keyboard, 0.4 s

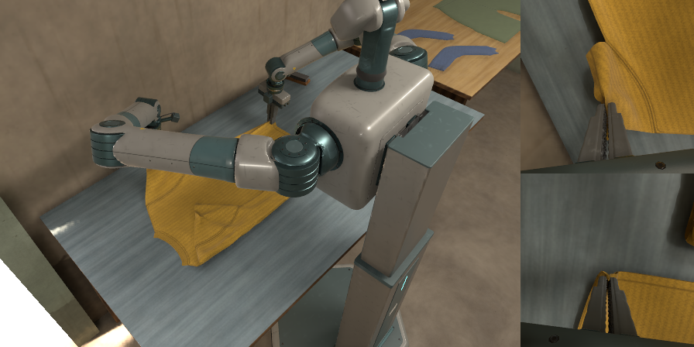R 11 1142 1376, -9 99 8, 71 12 -70, 5. L -398 1073 1083, -8 99 13, 51 15 -85, 4. Base. Camera 1185, -2 73 68, 100 3 0

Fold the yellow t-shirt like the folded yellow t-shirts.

R> d10 r9 s9 i2 j2 x2 L> d34 r28 s34 i4 q6 j2 x2
